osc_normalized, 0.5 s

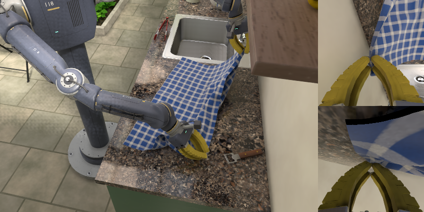R 885 157 20, 68 39 -62, -49 87 1, 0. L 655 596 187, 40 21 -89, -79 -42 -45, 1. Camera 1191 -277 837, -55 40 -73, 59 81 0

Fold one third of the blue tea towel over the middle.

[0.038, -0.039, 0.244, 0.000, 0.000, 0.000, 0.98, 0.000, 0.000, 0.000, 0.000, 0.000, 0.000, 0.99]
